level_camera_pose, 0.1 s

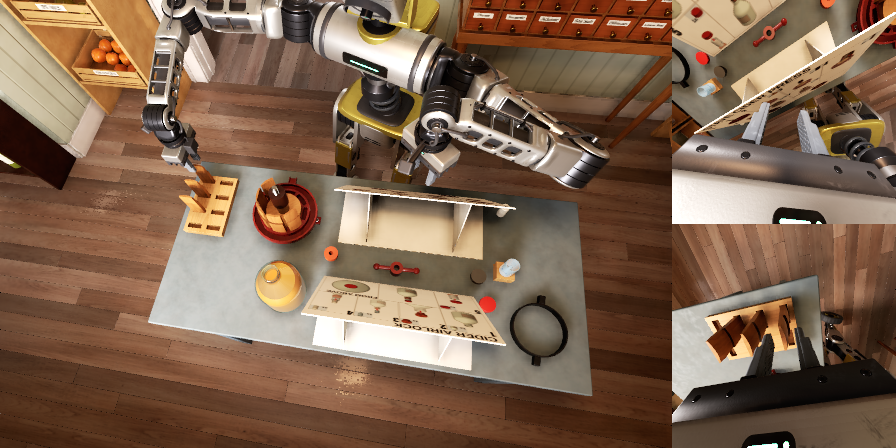R -484 949 597, 0 100 0, 15 0 99, 30. L 142 741 422, 1 100 0, -61 1 79, 40. Base. Camera 1922, -6 92 38, 100 7 0
R379737399500600500515500599030 L535685355501600500439501579040 B500500500

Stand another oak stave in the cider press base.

R379742399500600500515500599030
